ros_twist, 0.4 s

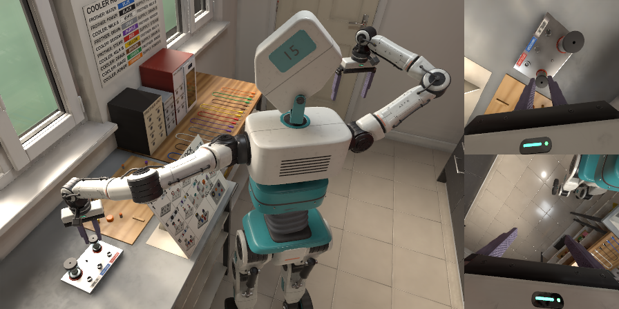R 330 -344 417, 0 0 -100, 0 100 0, 128. L 20 737 90, 0 0 -100, -19 98 0, 33. Base. Camera -815 407 1156, 74 -16 -65, -19 -98 3

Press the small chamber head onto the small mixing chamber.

right_twist: {linear: {x: 0.000, y: 0.000, z: 0.000}, angular: {x: 0.00, y: 0.00, z: 0.00}}
right_gripper: {position: 0.128}
left_twist: {linear: {x: 0.000, y: 0.000, z: -0.009}, angular: {x: 0.00, y: 0.00, z: 0.00}}
left_gripper: {position: 0.028}
cmd_vel: {linear: {x: 0.000, y: 0.000}, angular: {z: 0.000}}
